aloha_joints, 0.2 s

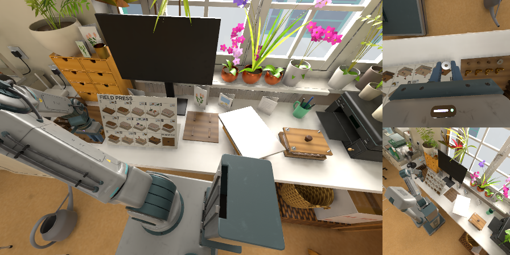R joints 4 40 -36 109 34 42 27, 479 -251 131, 1 0 -100, 100 7 1, 23. Torso joints 505. Base. Head -80 53. Camera -64 77 773, 10 -60 -79, -99 -17 0
[0.066, 0.698, -0.623, 1.895, 0.595, 0.735, 0.468, 0.21, 0.505, 0.000, 0.000, 0.000, -1.400, 0.919]

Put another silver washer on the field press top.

[0.064, 0.557, -0.666, 2.087, 0.547, 0.676, 0.405, 0.00, 0.505, 0.000, 0.000, 0.000, -1.400, 0.919]
